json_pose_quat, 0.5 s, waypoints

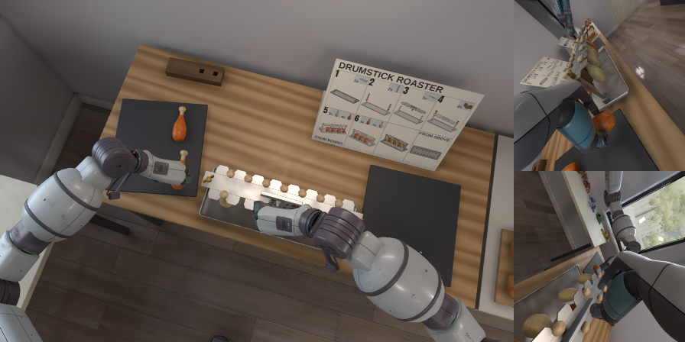R 608 25 233, 48 20 -86, -32 95 4, 20, tips 21 30 153, 23 86 155, 8 54 92. L 648 330 81, 20 1 -98, -16 99 -3, 20, tips 22 -30 153, 23 -87 155, 9 -54 82. Base. Camera 418 12 1216, 27 8 -96, 28 -96 0
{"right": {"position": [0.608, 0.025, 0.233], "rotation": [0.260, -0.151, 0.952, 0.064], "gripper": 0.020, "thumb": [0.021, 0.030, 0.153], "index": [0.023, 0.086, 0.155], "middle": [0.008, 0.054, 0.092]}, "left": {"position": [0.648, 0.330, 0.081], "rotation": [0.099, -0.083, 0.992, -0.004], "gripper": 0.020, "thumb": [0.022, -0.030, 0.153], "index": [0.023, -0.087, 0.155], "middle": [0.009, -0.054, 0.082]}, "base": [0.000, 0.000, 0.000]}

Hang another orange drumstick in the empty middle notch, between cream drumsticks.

{"right": {"position": [0.600, 0.148, 0.238], "rotation": [0.223, -0.151, 0.960, 0.079], "gripper": 0.023, "thumb": [0.021, 0.028, 0.153], "index": [0.022, 0.088, 0.155], "middle": [0.008, 0.054, 0.093]}, "left": {"position": [0.619, 0.323, 0.084], "rotation": [0.278, -0.033, 0.960, -0.022], "gripper": 0.005, "thumb": [0.022, -0.042, 0.150], "index": [0.023, -0.076, 0.152], "middle": [0.009, -0.055, 0.079]}}
